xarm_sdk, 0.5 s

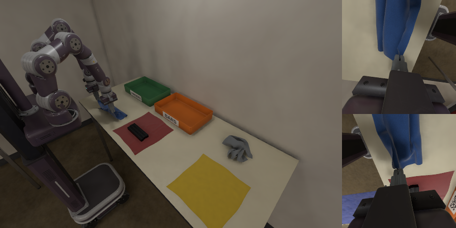R 336 -82 97, 0 0 -100, 100 0 0, 2. L 328 141 97, 0 0 -100, -100 0 0, 2. Base. Camera 32 -1020 760, 53 58 -62, 73 -69 -3
right.set_servo_cartesian([336.5, -82.5, 96.5, 180.0, 0.0, 90.0])
right.set_gripper_position(15)
left.set_servo_cartesian([327.9, 140.6, 97.4, 179.9, -0.1, -89.8])
left.set_gripper_position(15)
base.move(0.0, 0.0, 0.0)

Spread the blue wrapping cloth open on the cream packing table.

right.set_servo_cartesian([338.0, -82.4, 97.1, 179.9, 0.0, 90.0])
right.set_gripper_position(0)
left.set_servo_cartesian([329.6, 142.1, 97.9, 179.9, 0.0, -89.8])
left.set_gripper_position(0)
base.move(0.2, 0.0, 0.0)
